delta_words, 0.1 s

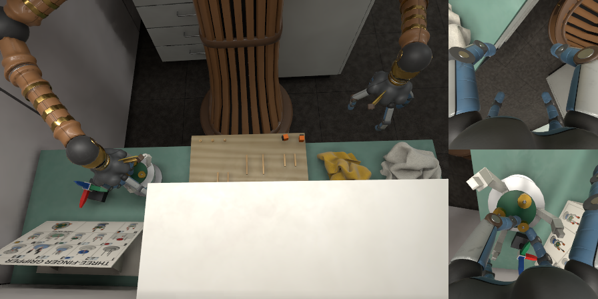R -463 990 263, 0 100 0, -57 -1 -82, 21, tips 0 -20 179, 145 0 158, 0 20 180, -145 0 158. L 456 1016 515, 0 100 0, -100 0 2, 150, tips 0 85 179, 85 0 179, 0 -84 179, -84 0 179. Base. Camera 1125, -10 94 34, 99 10 0

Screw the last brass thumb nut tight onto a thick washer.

R down 1 cw 4 close 18t500517489i492500506m500475483r508500506 L right 0 open 1t500500500i500500500m500500500r500500500 B500500500
